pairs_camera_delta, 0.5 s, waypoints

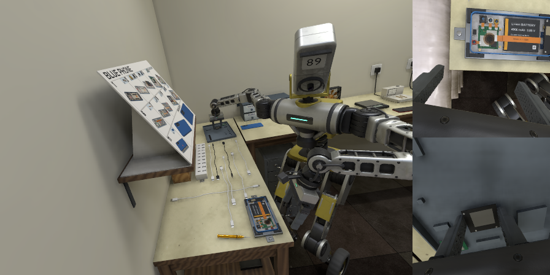R 92 -84 1602, 14 78 60, -98 20 -3, 48. L 284 248 671, -21 87 45, 14 -43 89, 108. Base. Camera 612, -17 -90 -41

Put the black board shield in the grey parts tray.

R: position x=+0 y=+1 z=+2 rotation rx=+0.1 ry=-0.1 rz=+0.0 grip=-1 | L: position x=+0 y=+0 z=+0 | base forward=+0 left=+0 turn_left=+0.0
